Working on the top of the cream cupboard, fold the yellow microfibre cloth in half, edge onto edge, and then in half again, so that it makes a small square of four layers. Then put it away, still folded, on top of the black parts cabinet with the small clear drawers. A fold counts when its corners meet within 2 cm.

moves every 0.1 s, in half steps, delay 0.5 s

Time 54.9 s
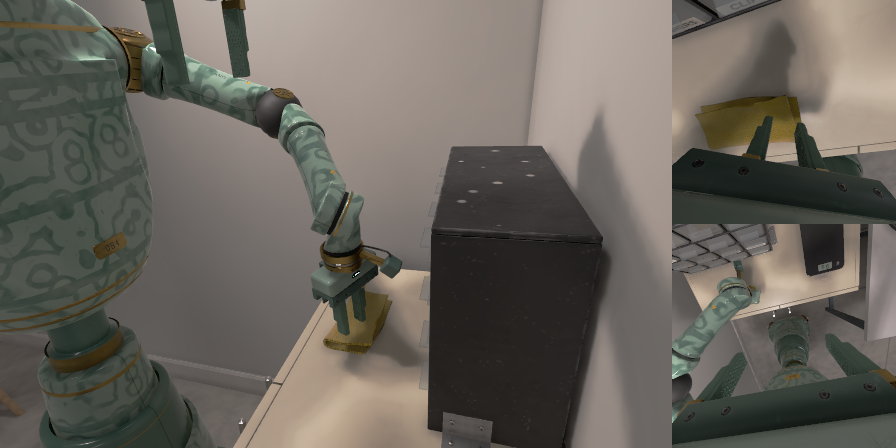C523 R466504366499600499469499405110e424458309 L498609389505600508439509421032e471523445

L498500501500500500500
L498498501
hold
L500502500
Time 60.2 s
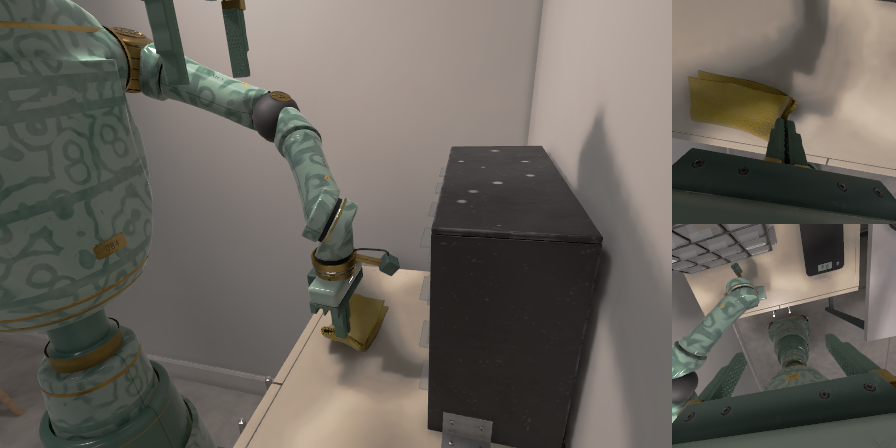C523 R466504366499600500469499405110e424458309 L495611385504599510460510409003e469527441

L497498497
L495494491
L497490493
L499486498
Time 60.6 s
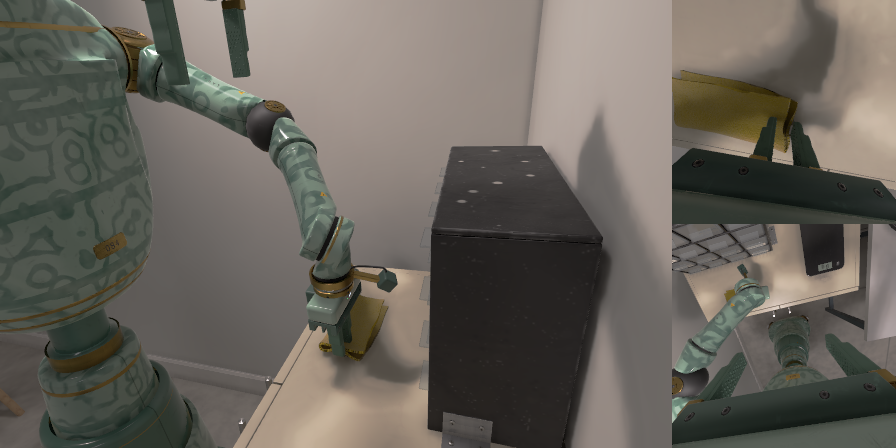C523 R466504366499600500469499405110e424458309 L495615384504599510461511409022e468528440

L501488502
hold
hold
hold
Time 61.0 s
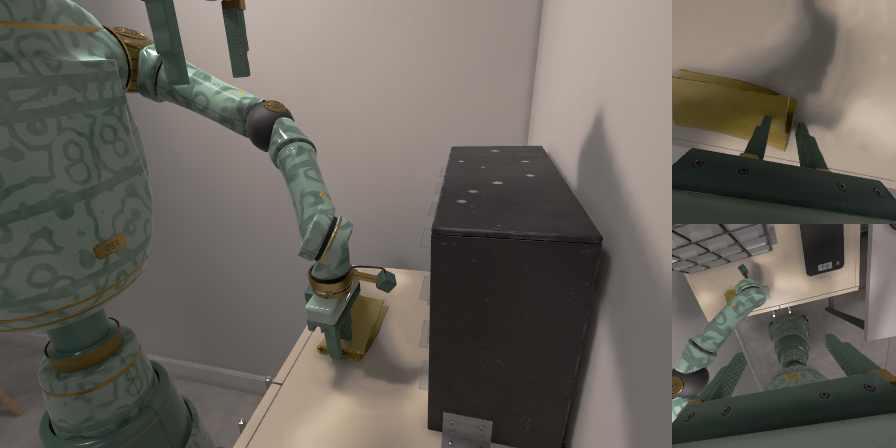C523 R466504366499600500469499405110e424458309 L494614383504599510461511409035e468528439

L498502501
L498506501
L498508501
L497508499
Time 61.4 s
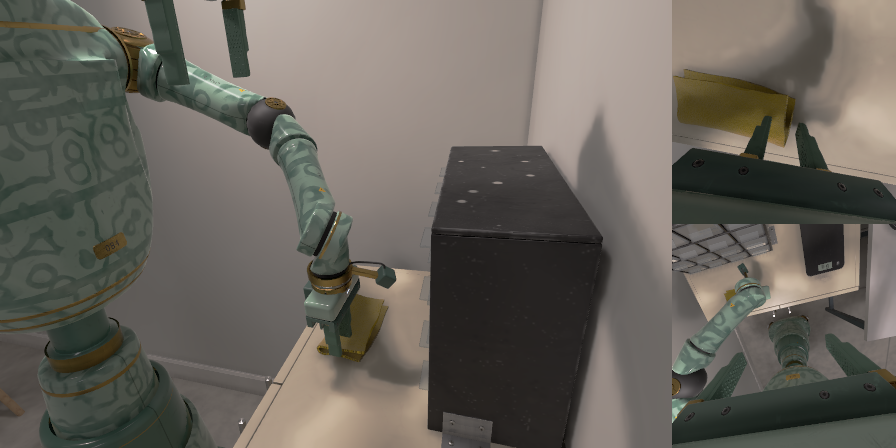C523 R466504366499600500469499405110e424458309 L495613383504599510460511409035e468527439

L497510499
L497510499
L497508499
L497508499
L498510501
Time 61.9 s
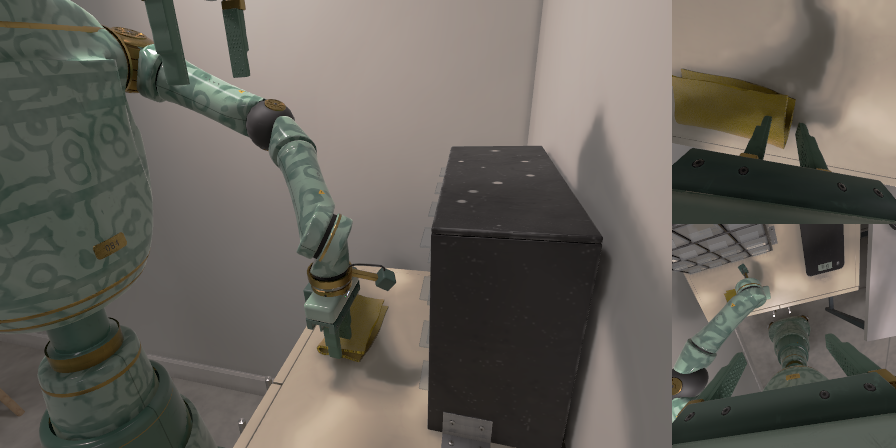C523 R466504366499600500469499405110e424458309 L494614383504599510461511409035e468528439

L500508500
L500508500500502500500
L500510500
L500510500
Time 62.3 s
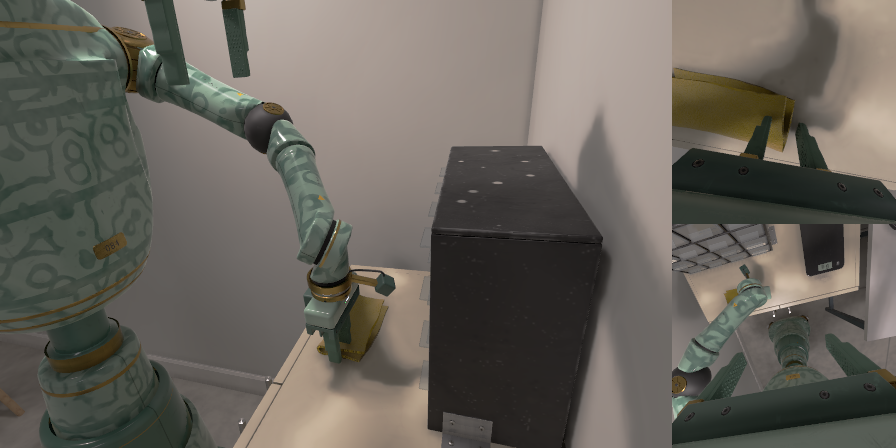C523 R466504366499600500469499405110e424458309 L494616383504599510460511409035e467529438

L500500500
hold
hold
hold
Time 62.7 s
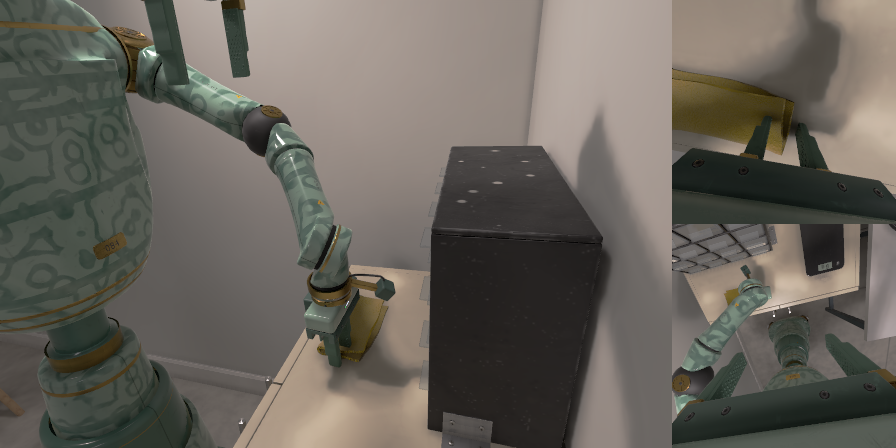C523 R466504366499600500469499405110e424458309 L494618383504599510460511409035e466530437

hold
hold
L498502501500500500486
L498504501500500500477
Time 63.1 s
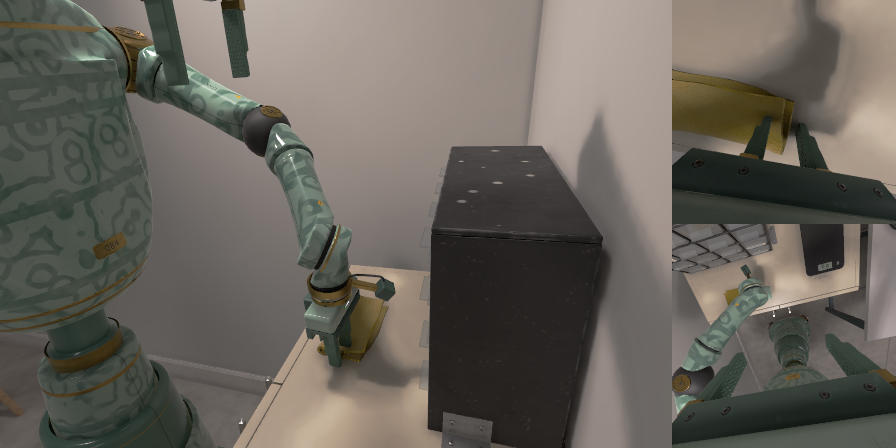C523 R467504366499600500469499405110e424458308 L494618383504599510460511409035e466530437

hold
L497504499498500501494
L498504501498500501494
hold
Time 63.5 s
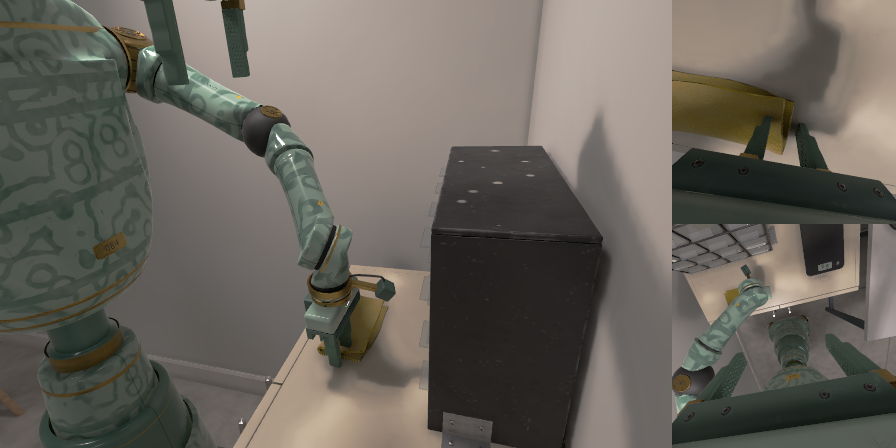C523 R466504366499600500469499405110e424458308 L494618383504599510460511409035e466530437

hold
L496504501
L498494505499500503500
L501480508497500503500
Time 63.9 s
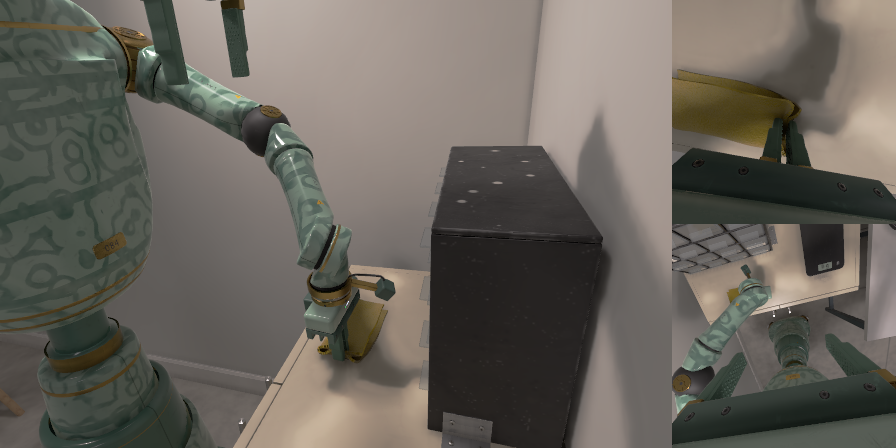C523 R466504366499600500469499405110e424458309 L494617382504599510460511409007e466530437

L504464509493500503500
L504452511491500504500
L502450512493500505500
L504454509493500505500
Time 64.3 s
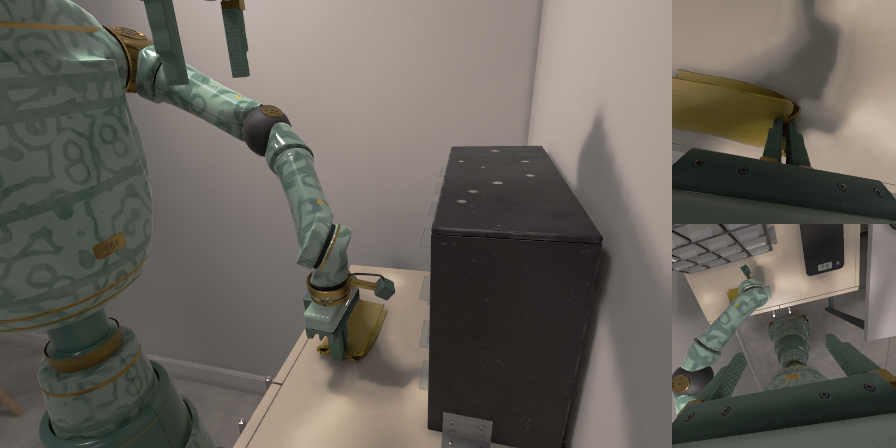C523 R466504366499600500469499405110e424458309 L494617383504600509460510409006e467530438

L503464507494500502500
L502472506496500501500
L499484503
hold
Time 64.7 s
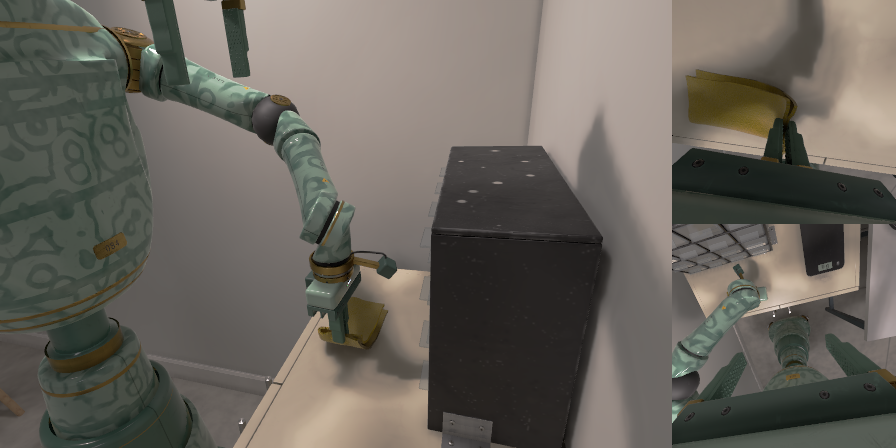C523 R466504366499600500469499405110e424458308 L495607385502600504459504409006e471525447

hold
hold
L507498519498498501500
L517498539
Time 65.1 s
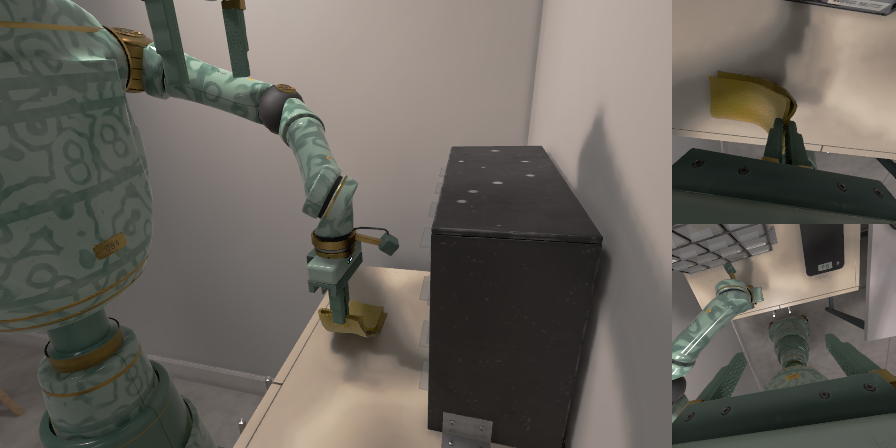C523 R466504366499600500469499405110e424458308 L496601386500600500459500409006e473522451

L522496552
L524496557
L524500557
L523506555499500503500
L522514552493500505500
